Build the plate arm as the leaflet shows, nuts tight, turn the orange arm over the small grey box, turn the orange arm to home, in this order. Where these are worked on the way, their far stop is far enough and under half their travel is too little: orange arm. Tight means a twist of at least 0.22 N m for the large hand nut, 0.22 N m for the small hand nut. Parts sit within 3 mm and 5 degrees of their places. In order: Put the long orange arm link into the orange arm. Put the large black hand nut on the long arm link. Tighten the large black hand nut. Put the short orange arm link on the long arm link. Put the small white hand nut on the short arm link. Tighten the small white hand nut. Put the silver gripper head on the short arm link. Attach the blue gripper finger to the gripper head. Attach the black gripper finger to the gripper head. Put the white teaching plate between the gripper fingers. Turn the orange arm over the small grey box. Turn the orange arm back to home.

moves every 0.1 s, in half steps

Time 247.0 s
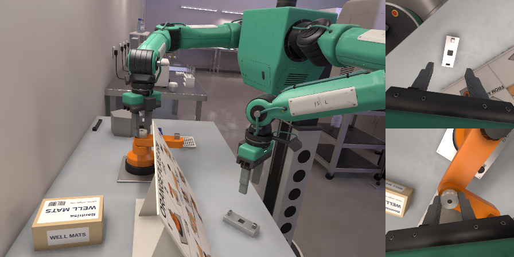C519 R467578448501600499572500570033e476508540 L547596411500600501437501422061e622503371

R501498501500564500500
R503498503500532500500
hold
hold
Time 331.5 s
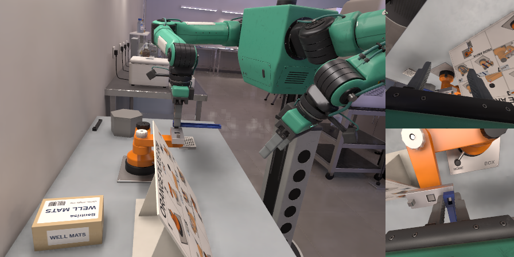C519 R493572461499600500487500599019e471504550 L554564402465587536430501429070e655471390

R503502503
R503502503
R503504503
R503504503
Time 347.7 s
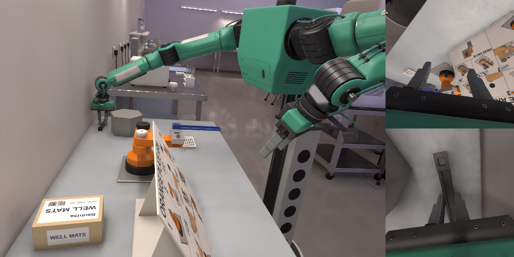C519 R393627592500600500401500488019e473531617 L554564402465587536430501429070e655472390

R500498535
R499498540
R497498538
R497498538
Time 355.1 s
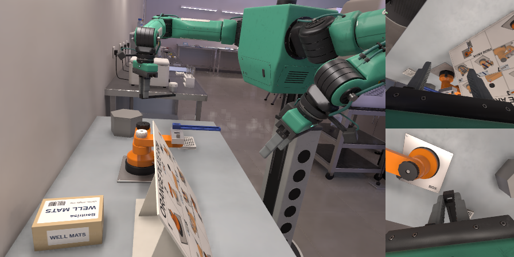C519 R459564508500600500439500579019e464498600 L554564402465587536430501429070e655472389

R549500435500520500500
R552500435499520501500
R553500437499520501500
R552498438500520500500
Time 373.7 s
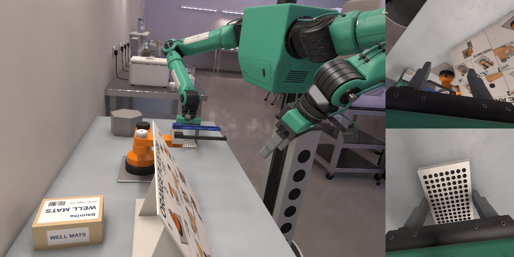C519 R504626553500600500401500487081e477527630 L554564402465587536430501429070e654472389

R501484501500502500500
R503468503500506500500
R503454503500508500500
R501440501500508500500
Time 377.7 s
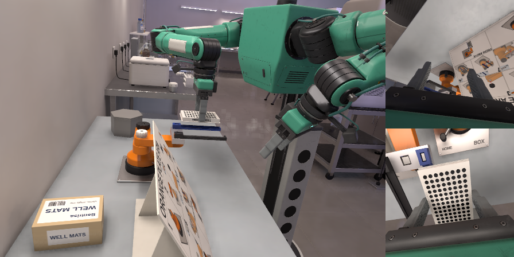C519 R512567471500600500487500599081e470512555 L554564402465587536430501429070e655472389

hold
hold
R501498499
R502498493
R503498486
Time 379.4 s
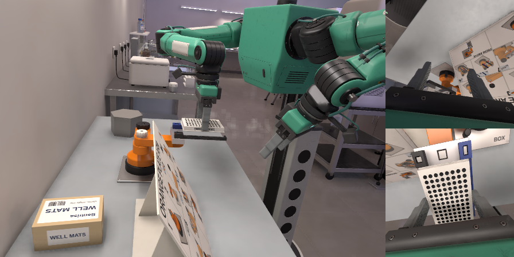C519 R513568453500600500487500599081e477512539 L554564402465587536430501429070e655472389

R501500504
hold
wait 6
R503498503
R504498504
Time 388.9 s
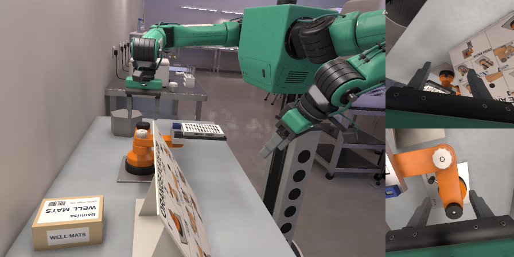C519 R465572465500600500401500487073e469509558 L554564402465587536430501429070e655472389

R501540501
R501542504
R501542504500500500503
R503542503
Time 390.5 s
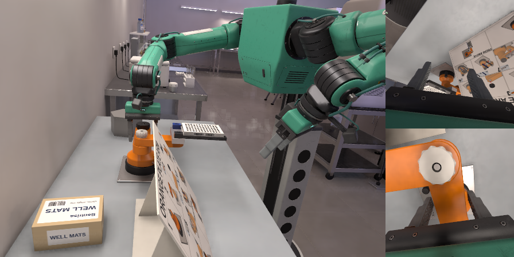C519 R465591465501600500401501486067e471519556 L554564402465587536430501429070e655472389

R503498503499500501497
R501496501500500500497
R501496501500502500497
R501498501500502500497
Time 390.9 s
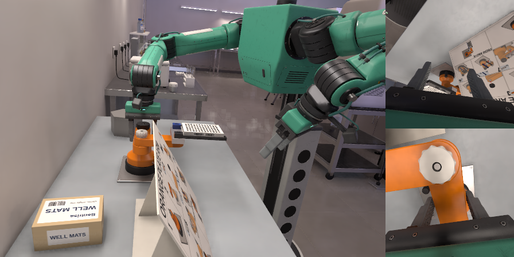C519 R465591465500600500401500487061e471519556 L554564402465587536430501429070e655472389

R501500504500500500497
R501498504500498500497
R501498504500500500497
R501498501500500500497
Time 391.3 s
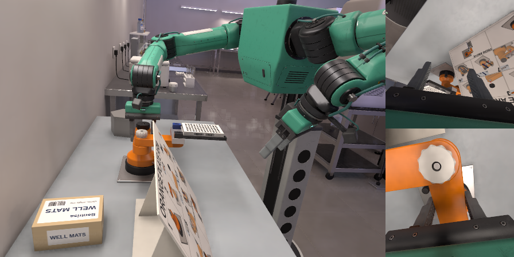C519 R465591465500600500401500487055e471519557 L554564402465587536430501429070e655472389

hold
R503498503500500500497
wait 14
R504498502500498500500
R507498502500494500500
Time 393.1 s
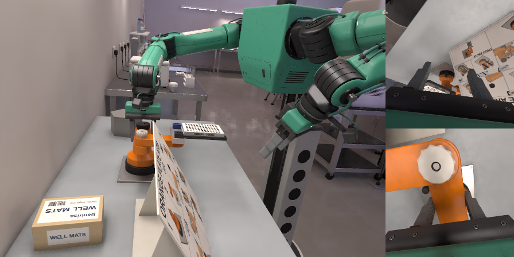C519 R465591465500600500401500486054e471519556 L554564402465587536430501429070e655472389

R507496502500492500500
R508496503499490499500
R511494503499486499500
R514496503500482500500
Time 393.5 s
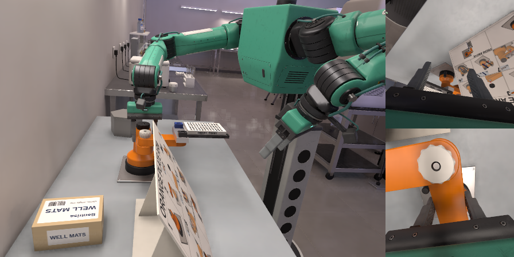C519 R467591465500600500403500478054e471519557 L554564402465587536430501429070e655472389

R514496503500482500500
R514496503500482500500
R514496503500482500500
R514496503499482499500
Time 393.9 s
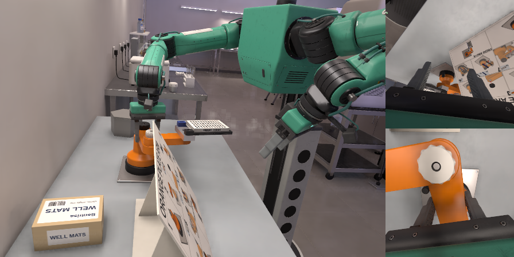C519 R469591466500600500406500465054e471518557 L554564403465587536430501429070e655472389

R514496503499482499500
R513496505500482500500
R513496505500482500500
R513496505500482500500
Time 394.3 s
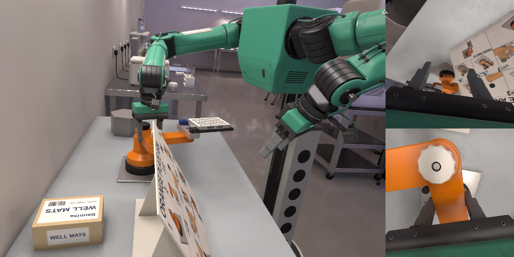C519 R471591467500600500411500454054e470518558 L554564402465587536430501429070e655472389

R513494505499482499500
R513494505499482499500
R513496505500482500500
R512496508500480500500
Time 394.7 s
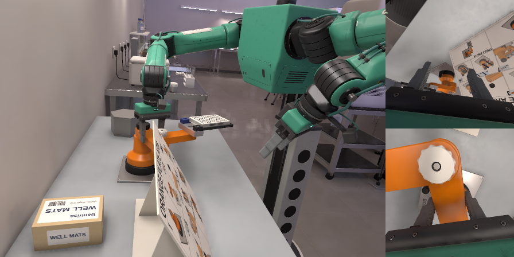C519 R473591468500600500418500443054e470518559 L554564403465587536430501429070e655472389

R512496508500480500500
R511494506499482499500
R511494509499482499500
R511496509500482500500
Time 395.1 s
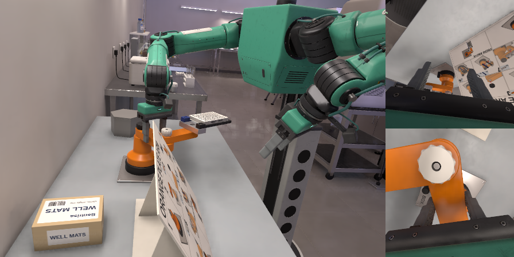C519 R475591469500600500427500432054e469517560 L554564402465587536430501429070e655472389

R511494509500482500500
R510494510500482500500
R508496509500482500500
R508496509500482500500
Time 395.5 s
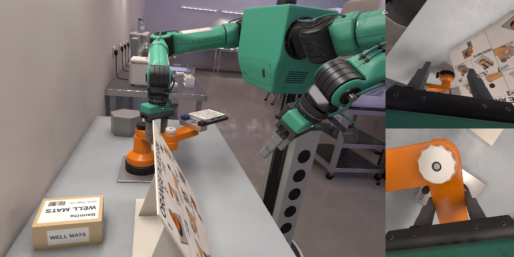C519 R476591471500600500435500424054e469517562 L554564402465587536430501429070e655472389

R508496509500482500500
R508496512500480500500
R508498512500480500500
R507498510500482500500
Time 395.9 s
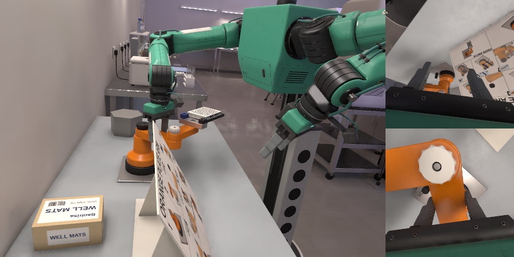C519 R478591473500600500447500416054e468516563 L554564402465587536430501429070e655472389

R508498512500482500500
R508496512500482500500
R507496513500482500500
R507496513500482500500
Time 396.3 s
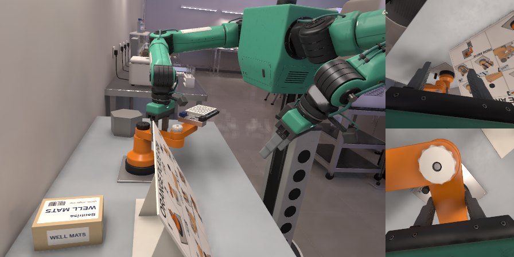C519 R479591475500600500458500409054e468516565 L554564402465587536430501429070e655472389

R505496512500482500500
R505496512500482500500
R505496512500482500500
R505496512500482500500
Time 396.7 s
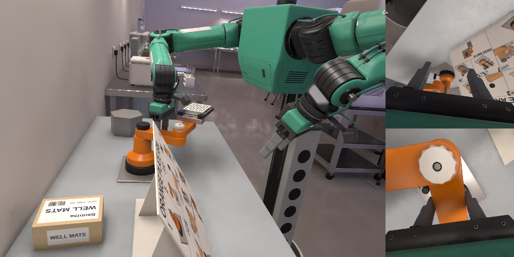C519 R480591477500600500470500405054e467515567 L554564402465587536430501429070e655472389

R505496512500482500500
R504496513500482500500
R504496513500480500500
R502496514500480500500
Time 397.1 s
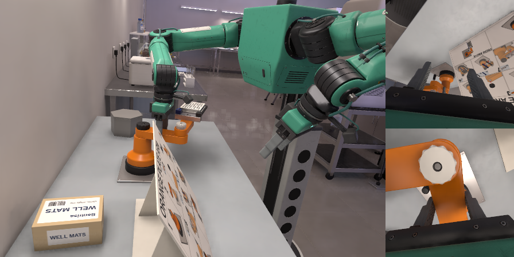C519 R480591479500600500483500402054e467515568 L554564402465587536430501429070e655472389

R504496513500482500500
R502496514500482500500
R501496513500482500500
R501496513500482500500
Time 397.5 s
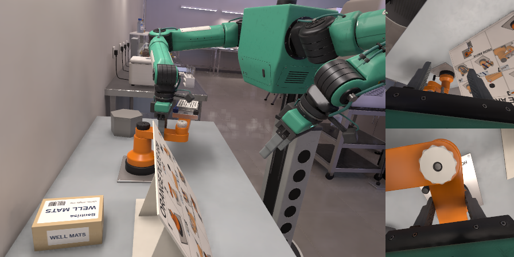C519 R481591481500600500495500400054e466514570 L554564402465587536430501429070e655472389

R500496511500484500500
R500496511500486500500
R500496508500490500500
R500496508500490500500
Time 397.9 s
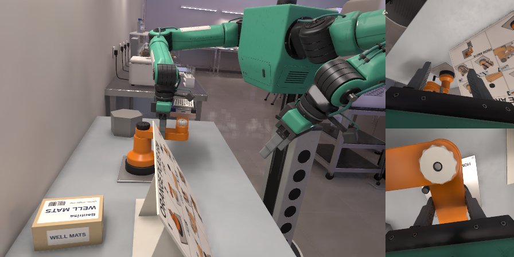C519 R481591483500600500504500400054e466513572 L554564402465587536430501429070e655472389

R500496508500490500500
R500496508500490500500
R500496508500490500500
R500496508500490500500
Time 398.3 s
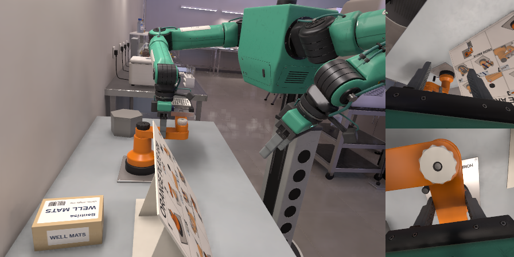C519 R481591484500600500512500401054e466513573 L554564402465587536430501429070e655472389

R500496508500492500500
R500496508500492500500
R500496508500490500500
R500496508500488500500
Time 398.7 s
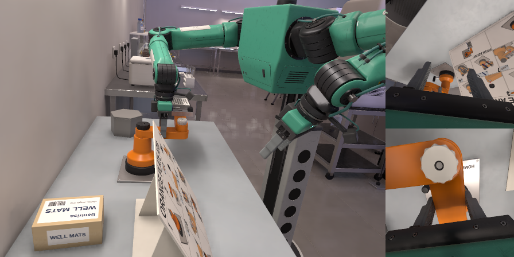C519 R480591485500600500518500402055e465513574 L554564402465587536430501429070e655472389

R500496511500488500500
R501496513500488500500
R501496516500486500500
R503498503500504500506
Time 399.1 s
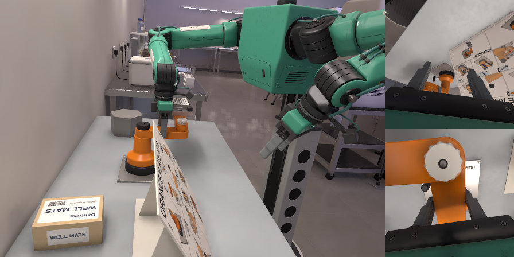C519 R480591485500600500523500403056e465512575 L554564402465587536430501429070e655472389

R503498503500506500506
R503498503500504500500
hold
hold
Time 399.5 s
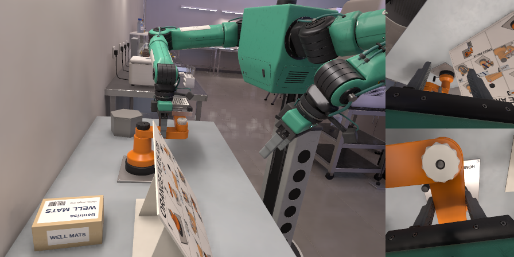C519 R480591485500600500520500402055e465513574 L554564402465587536430501429070e655472389

hold
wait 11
R503498503500502500500
R503498500500506500500
R503498500500508500500
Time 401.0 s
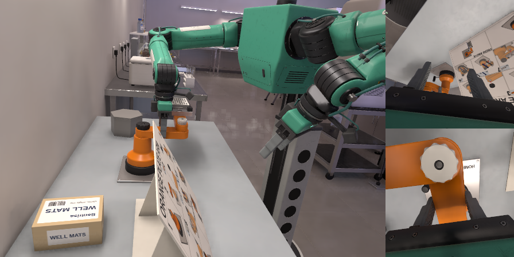C519 R480591485500600500517500402055e465513574 L554564402465587536430501429070e655472389

R503498497500510500500
R503498492500514500506
R503498489500516500500
R503498486499518501500
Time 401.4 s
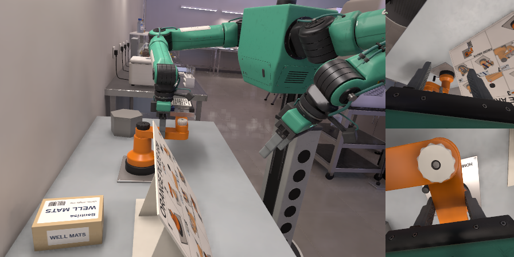C519 R480591483500600500507500400054e466513573 L554564403465587536430501429070e655472389

R505498487499516501500
R505498487500516500500
R503496489499516499500
R503496489499516499500
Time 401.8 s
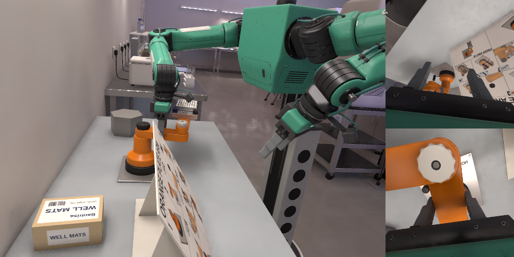C519 R480591481500600500494500400054e466514571 L554564402465587536430501429070e655472389

R502496487499516499500
R503496486500516500500
R503496486500516500500
R502496487499516499500
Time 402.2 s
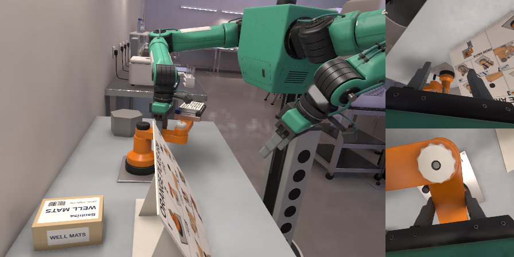C519 R480591479500600500480501402054e467515568 L554564403465587536430501429070e655472389

R503498506500494500500
hold
hold
hold
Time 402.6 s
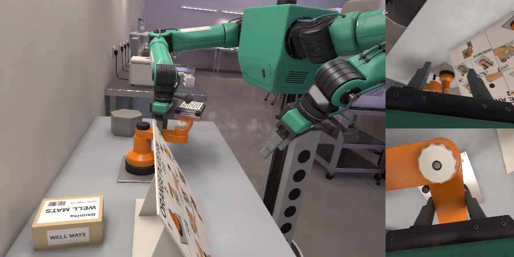C519 R480591479500600500484500401054e467515569 L554564402465587536430501429070e655472389

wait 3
R501498501500502500500
R501498501500504500500
R500498497500508500500
R499498496500512500500
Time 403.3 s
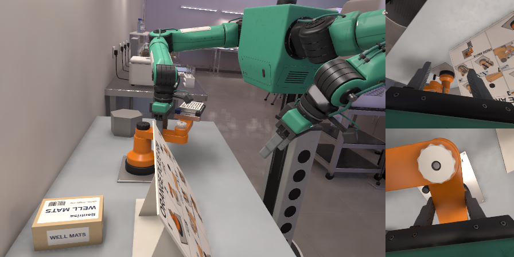C519 R480591479500600500482500402054e467515569 L554564402465587536430501429070e655472389

R499498496500512500500
R497498494500514500500
R499498493500516500500
R497498491500516500500
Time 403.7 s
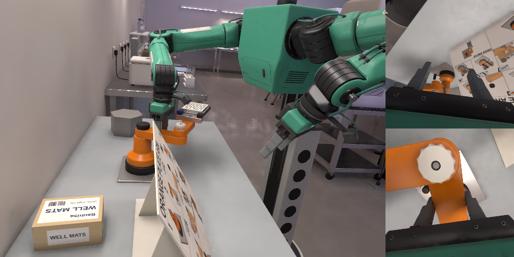C519 R480591477500600500472500404054e467515567 L554564402465587536430501429070e655472389

R497498491500516500500
R497498491500516500500
R496498493500516500500
R497498494500514500500
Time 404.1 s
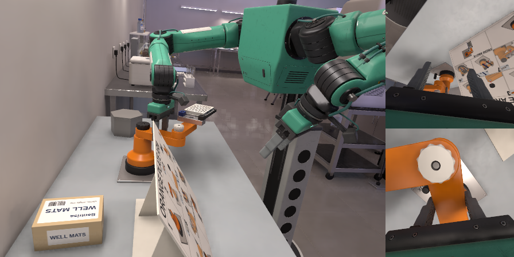C519 R479591475500600500460500408054e468516566 L554564402465587536430501429070e655472389

R497498494500514500500
R496498493500516500500
R496498493500516500500
R496498493500516500500
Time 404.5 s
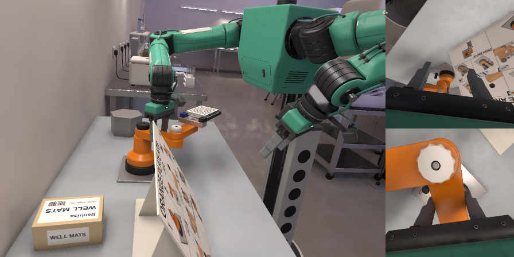C519 R478591473500600500450500413054e468516564 L554564402465587536430501429070e655472389

R497498494500516500500
R496498496500516500500
R495498494500516500500
R495498494501516501500
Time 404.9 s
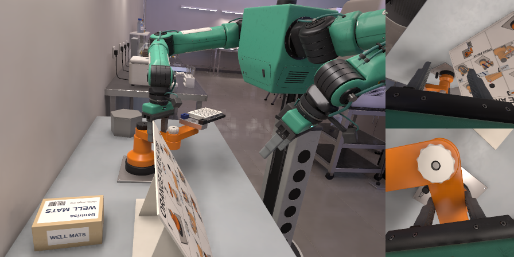C519 R477591472500600500440500420054e468517563 L554564402465587536430501429070e655472389

R493500496501516501500
R493498496500516500500
R494498497500516500500
R494498497500516500500
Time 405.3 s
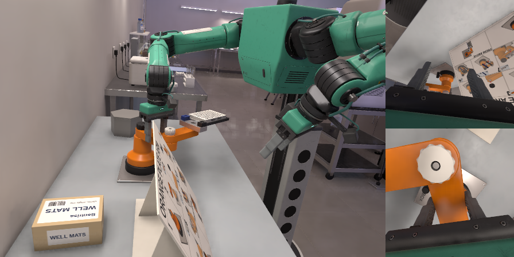C519 R475591470500600500431500428054e469517562 L554564402465587536430501429070e655472389

R494498497500516500500
R493498496500516500500
R493498496500516500500
R493498496500518500500
